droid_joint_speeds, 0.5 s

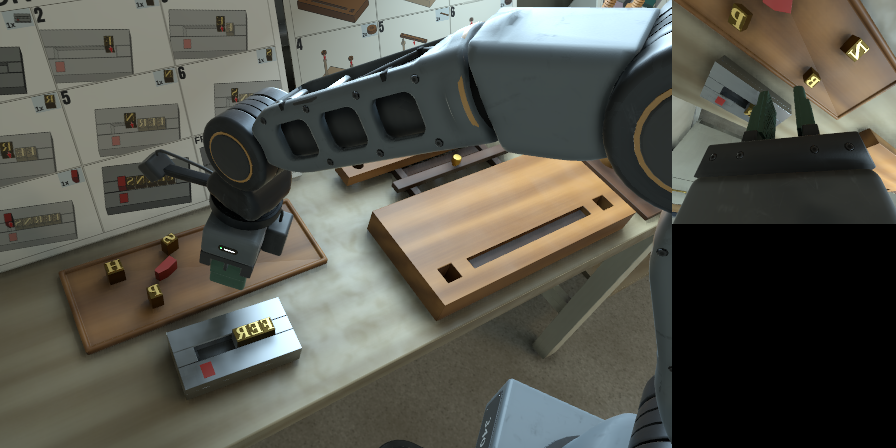R joints 9 25 107 5 44 -24, 509 -60 852, 8 5 -100, 20 -98 -3, 25. Torso joints 405. Camera 332 273 1389, 14 -63 -76, -91 -39 15

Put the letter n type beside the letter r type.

[0.09, 0.14, -0.22, -0.09, 0.13, 0.63, 0.73, 0.000]
